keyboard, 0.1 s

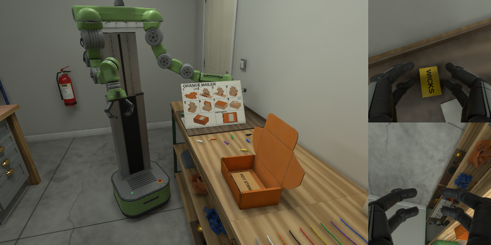R -325 405 949, 14 97 -22, 84 0 54, 39, tips 19 -28 131, 18 28 131, -18 28 131, -18 -28 130. L 439 564 1471, 49 87 -7, -15 0 -99, 57, tips 18 37 147, 18 -36 147, -18 -37 147, -18 36 147. Base. Camera 1464, -1 42 91, 100 2 0

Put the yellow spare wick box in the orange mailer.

L> a1 w1
